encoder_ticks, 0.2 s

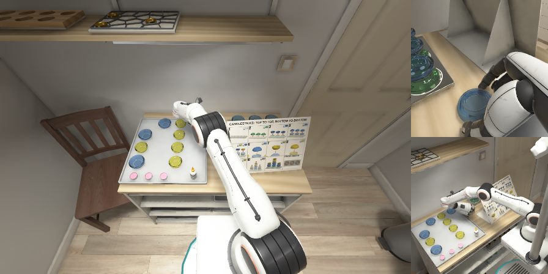R joints -24 71 54 -71 109 153, 704 84 22, 35 -42 -84, -77 -64 0, 52, tips 22 16 177, 22 114 178, 9 64 89, -14 61 79, -31 60 72. Torso joints 586. Base. Head 0 50. Camera 19 158 828, 64 0 -77, 0 -100 0
1773,2858,2659,1245,3290,3783,52,22,16,177,22,114,178,9,64,89,-14,61,79,-31,60,72,586,0,0,2048,2047,2622

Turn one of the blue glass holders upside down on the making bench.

1773,2857,2660,1247,3288,3784,37,22,23,177,22,107,178,9,64,89,-15,60,79,-30,59,73,586,0,0,2048,2047,2622
